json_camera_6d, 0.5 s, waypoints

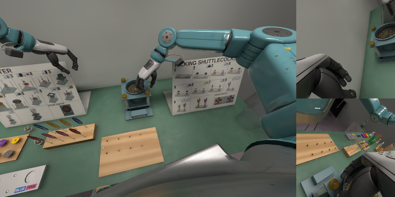R -4 -56 492, 0 60 80, -86 41 -31, 29, tips 15 25 124, 21 69 126, 4 69 125. L -358 -136 457, 0 60 80, -57 66 -50, 19, tips 15 -30 125, 21 -64 126, 4 -64 125. Base. Head -19 53. Camera 535, 0 -60 -80
{"right": {"position": [-0.004, -0.056, 0.492], "rotation": [0.512, 0.686, -0.517, -0.859, 0.410, -0.306], "gripper": 0.029, "thumb": [0.015, 0.025, 0.124], "index": [0.021, 0.069, 0.126], "middle": [0.004, 0.069, 0.125]}, "left": {"position": [-0.358, -0.136, 0.457], "rotation": [0.823, 0.453, -0.343, -0.568, 0.656, -0.498], "gripper": 0.019, "thumb": [0.015, -0.030, 0.125], "index": [0.021, -0.064, 0.126], "middle": [0.004, -0.064, 0.125]}, "base": [0.000, 0.000, 0.000], "head": [-0.331, 0.921]}

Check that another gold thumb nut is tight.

{"right": {"position": [-0.025, -0.134, 0.563], "rotation": [0.233, 0.774, -0.588, -0.972, 0.188, -0.138], "gripper": 0.029, "thumb": [0.015, 0.024, 0.124], "index": [0.021, 0.070, 0.126], "middle": [0.004, 0.069, 0.126]}, "left": {"position": [-0.358, -0.136, 0.457], "rotation": [0.823, 0.452, -0.343, -0.568, 0.657, -0.496], "gripper": 0.019, "thumb": [0.015, -0.030, 0.125], "index": [0.021, -0.065, 0.126], "middle": [0.004, -0.064, 0.125]}, "base": [0.000, 0.000, 0.000], "head": [-0.329, 0.921]}
